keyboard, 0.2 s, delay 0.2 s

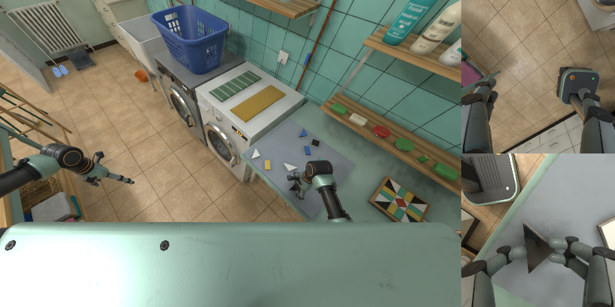R 337 772 239, 0 100 0, 10 0 99, 28, tips 0 -24 129, 12 22 131, -12 21 131. L -510 644 227, 0 100 0, 100 0 0, 126, tips 0 75 145, 12 -74 147, -12 -74 147. Base. Camera 801, 0 87 50, 100 0 0

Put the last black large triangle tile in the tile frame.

R> d31 r2 s20 q1 x15
